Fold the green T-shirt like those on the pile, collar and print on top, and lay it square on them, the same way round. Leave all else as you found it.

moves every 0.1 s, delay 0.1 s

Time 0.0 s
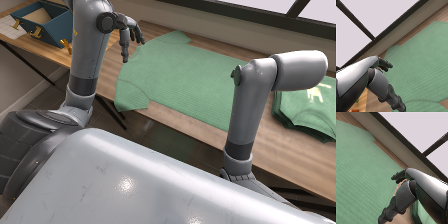C562 R567591321499600500536500593096t517487622i529606624m506607625r482607621e558615246 L467573357500600501464501407096t517513622i529394623m506393625r482393621e418597301 E521562

hold
E491498
E467493
E434486
E401479
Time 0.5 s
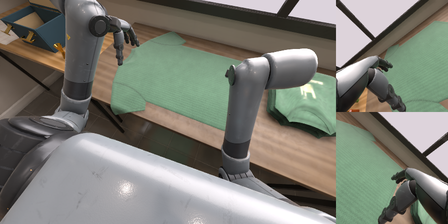C561 R557592328499600500526500597096t517487622i529606624m506607625r482607621e556615252 L453573352500600501474501403096t517513622i529394623m506393625r482393621e411598291 E515560

E376474
E363471
E365472
E382475
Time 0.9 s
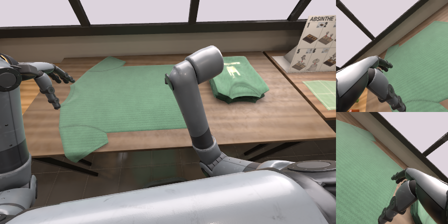C554 R499594341500600500471500596096t517487622i529606624m506607625r482607621e537617277 L398575308499600501529501404096t517513622i529394623m506393625r482393621e394600233 E483554

E411481
E447489
hold
hold
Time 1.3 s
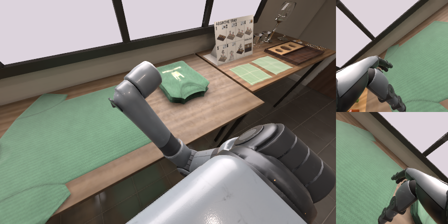C550 R466595335500600499444500583096t517487622i529606624m506607625r482607621e522618285 L379577272499600501557501418096t517513622i529394623m506393625r482393621e398601200 E466550

hold
hold
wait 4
R500501500e505497496 L500501500e503498496
Re508494494 Le506495493
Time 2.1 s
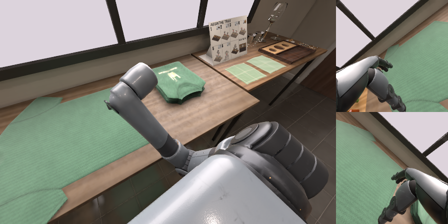C550 R465595334500600499443500582096t517487622i529606624m506607625r482607621e521618285 L379577271499600501557501418096t517513622i529394623m506393625r482393621e399601199 E465550

Re511491492 Le508493491
Re512490491 Le509492489
Re513488490 Le510490488
Re514486489 Le511488487
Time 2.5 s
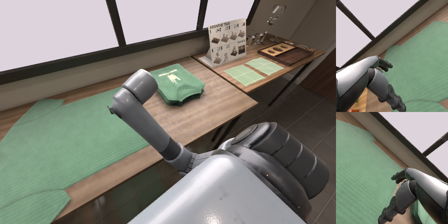C550 R464601335500600499443500582096t517487622i529606623m506607625r482607621e527620281 L379583271499600501557501418096t517513622i529394623m506393625r482393621e403603194 E465550

Re515484488 Le512487487
Re515484489 Le512486487
Re514484489 Le512486487
Re513484490 Le512486488
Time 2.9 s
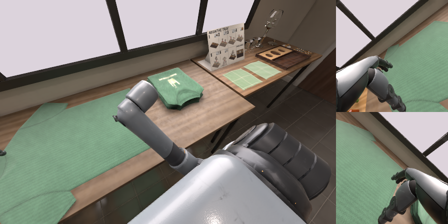C550 R464610335500600500443500582096t517487622i529606623m506607625r482607621e532622276 L379592271499600501557501418096t517513622i529394623m506393625r482393621e408606188 E465550

Re511484491 L500500500e511487490
R500500500e510486492 Le509488491
Re508488494 Le507490493
R500499500e506491496 L500499500e505492495
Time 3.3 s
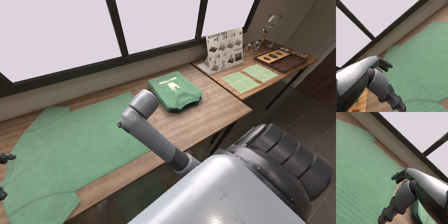C550 R464618335500600499443500582096t517487622i529606623m506607625r482607621e537623273 L379599271499600501557501418096t517513622i529394623m506393625r482393621e412609185 E465550

Re504494497 Le503494497
hold
hold
hold
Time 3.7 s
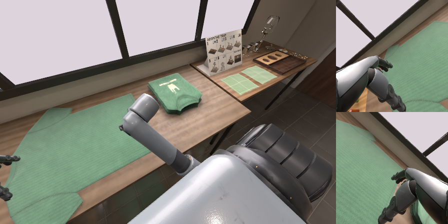C550 R464620335500600499443500582096t517487622i529606623m506607625r482607621e538624272 L379602271499600501557501418096t517513622i529394623m506393625r482393621e413610184 E465550

hold
E505501
E526505
E558511
E591517
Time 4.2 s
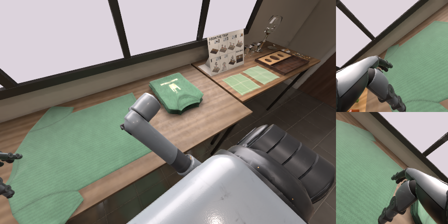C551 R470620336500600500447500585096t517487622i529606623m506607625r482607621e540623270 L381601278499600501553501415096t517513622i529394623m506393625r482393621e410609189 E468551

E614521
E622522
E611520
E583515
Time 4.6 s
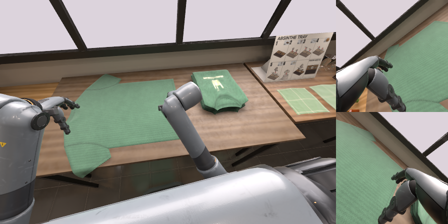C555 R515618341500600500485500599096t517487622i529606623m506607625r482607621e553622253 L410600322499600501515501401096t517513622i529394623m506393625r482393621e401608229 E491555

hold
hold
hold
hold
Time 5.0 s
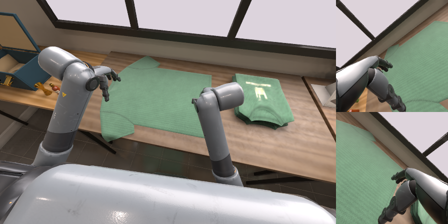C558 R545617333499600500513500599096t517487622i529606623m506607625r482607621e556621238 L439599345500600501487501401096t517513622i529394623m506393625r482393621e404607258 E507558

hold
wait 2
R502502496t500504501i500496501m500496500r500496500e506500495 L498506496t500496501i500504501m500504500r500505500
R505505492500501500500t500509502i499491501m500490500r501490500e512500489 L496512492500501500500t500491502i499509501m500510500r501510500
R506508489t500510501i499489501m500488500r501488500e518500486 L494516489t500490501i499511501m500512500r501512500
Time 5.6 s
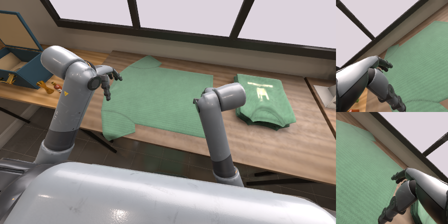C558 R546618332500600500514500599096t517489623i529603624m506605625r482604621e559621235 L439601344500600501486501401096t517511623i529397624m506395625r482396621e404607254 E508558

R507509488500501500500t500512501i499488500m500488500r501489500e522500485 L492519487500501500500t500488501i499512500m500512500r501512500
R507511487500501500500t500512500i499488500m500488500r501488500e523499483 L491522486500501500500t500488500i499512500m500512500r501512500
R506512487500502500500t500511500i499488500m500488500r501488500e516498480 L491523486500502500500t500489500i499512500m500512500r501512500
R506514487t500511500i499488500m500488500r501488500 L492525485t500489500i499512500m500512500r501512500
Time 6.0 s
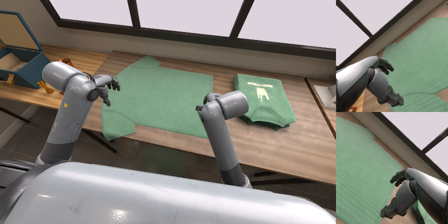C558 R548622328500600500516500599072t517502624i527590625m506591625r483591621e566621230 L436608339500600501484501401072t517498624i527410625m506409625r483409621e405608245 E508558

R506514486500502500500t500511500i499489500m500488500r501488500 L492527484500501500500t500489500i499511500m500512500r501512500
R505516486t500510500i500495500m500495500r500495500 L492528483500502500500t500490500i500505500m500505500r500505500
R504516488500501500500t500502500i500496500m500495500r500495500 L492528484500502500500t500498500i500504500m500505500r500504500
R503516489500502500500t500502500e493498478 L492528485500502500500t500498500r500502500
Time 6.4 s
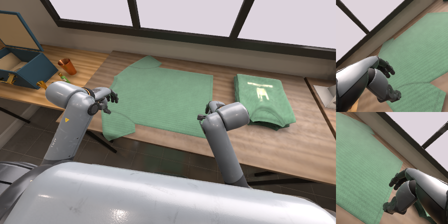C558 R551629321500600500518500598044t517516624i526577625m506578625r485577621e569620218 L432621332500600501481501402044t517484624i526423625m506422625r485423621e407608227 E508558

R502516490t500501500i500497500m500499500e491498479 L493528485t500499500i500503500m500501500
R500516490500501500500t501515498i499491499m500496499 L493526486500501500500t501485498i499509499m500504499
R500516491500501500500t500501500i500499500m500499500 L494525487500501500500t500499500i500501500m500501500
R500515493t499500500i500502500 L495523488t499500500i500498500
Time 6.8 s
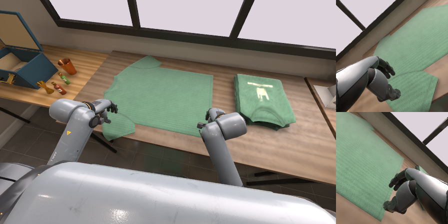C558 R552636317499600500521500598033t517523623i526571624m506574624r485575621e566618210 L429633326500600501479501402033t517477623i526429624m506426624r485425621e410605215 E508558

R500514494 L496522489
R500513496t500498500 L497519491t500502500
R500511496t500499500 L497515493t500501500
R500506498 L498509496
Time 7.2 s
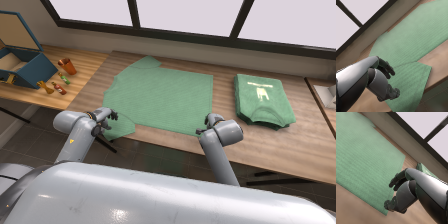C558 R552642315499600500521500598039t517519624i526575625m506574625r485575621e566617206 L427642321500600501479501402039t517481624i526425625m506426625r485425621e412603209 E508558

L500503499
R500500500
hold
hold
R499502500 L500502500
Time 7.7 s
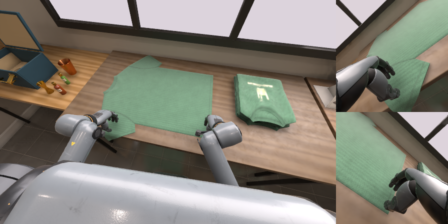C558 R552643314499600500521500598039t517519624i526575625m506574625r485575621e566617205 L427643321500600501479501402039t517481624i526425625m506426625r485425621e412603209 E508558

R499504500 L500504501
R499506500 L500506501
R500507501 L500507501
R500508501 L500507501
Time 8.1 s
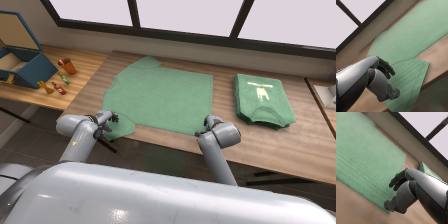C558 R551645314499600500521500598039t517519624i526575625m506574625r485575621e566617205 L427645321500600501479501402039t517481624i526425625m506426625r485425621e413604209 E508558

R499508500 L501507502
R499507500 L501507502
R499505500 L500506501
hold
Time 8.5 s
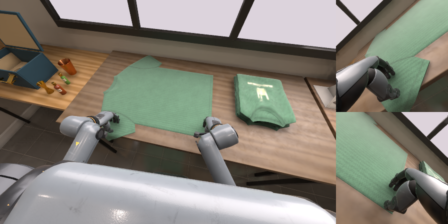C558 R551648314499600500521500598039t517519624i526575625m506574625r485575621e566617204 L427648322500600501479501402039t517481624i526425625m506426625r485425621e413604210 E508558

hold
Lm500499500
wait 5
Lm500499501
hold
R500502500 L500502500
R500504500 L500503500
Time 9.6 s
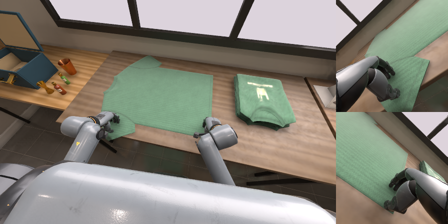C558 R551648314499600500521500598039t517519624i526575625m506574625r485575621e566617204 L427648322500600502479502402039t517481624i526425625m506426625r485425621e413604210 E508558

Lm500498500
R500503500
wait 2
Rm500501500
Rt500503500i500497500m500497500r500496500 Lt500496500i500503500m500502500r500504500
R501503502t500505500i500495500m500495500r500495500 L500503502t500495500i500505500m500504500r500505500
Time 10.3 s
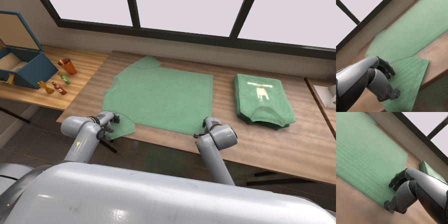C558 R551649315499600501521500598039t517519624i526575625m506574624r485574621e566617204 L427648322500600502479502402039t517481624i526426625m506425624r485426621e414604210 E508558

R501503504r500495500 L501503504m500505500r500505500
R501503505t500505500i500495500m500495500r500495500 L501503505t500495500i500505500m500504500r500505500
R501503504t500505500i500495500m500495500r500495500 L500503504t500495500i500505500m500504500r500505500
R501503504i500496500m500496500r500494500 L500503504i500504500m500504500r500505500
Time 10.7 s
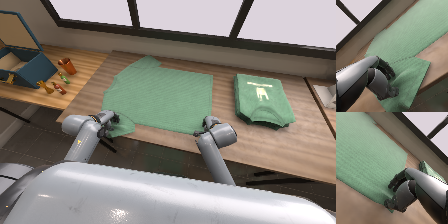C558 R551649316499600500521500598028t517524624i525568625m506568624r486568621e566617206 L428648324500600502479502402028t516476624i525432625m506431624r486432621e413605212 E508558

R501503505t500505500i500496500m500496500r500494500 L501503504t501495500i500504500m500504500r500505500
R501503505t500505500i500496500m500496500r500494500 L501503505t501495500i500504500m500504500r500505500
R501503505t500505500i500496501m500496501r501494500 L501503505t501495500i500504501m500504501r500505500
Rt501506500i500496501m500496501r501494500 Lt500494500i500504501m500504501r500505500
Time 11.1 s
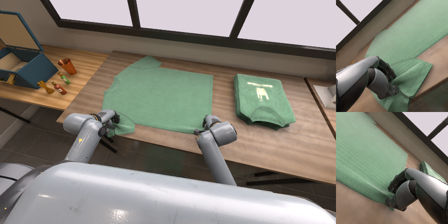C558 R551649318499600500521500598018t516528624i525562624m506562624r486561621e566618208 L428648326500600501479501402019t517472624i525438624m506436624r486438621e413606214 E508558

Rt501506499i500496500m500496500r501494500 L500503501t500494499i500504500m500504500r500505500
R501503500t500506500i499494500m500495500r501494500 Lt500494500i499506500m500505500r500505500
Rt500506500i499494500m500495500r501494500 Lt500495500i499506500m500505500r500506500
Ri499494500m500495500r501494499 Lt500496500i499506500m500505500r501506500
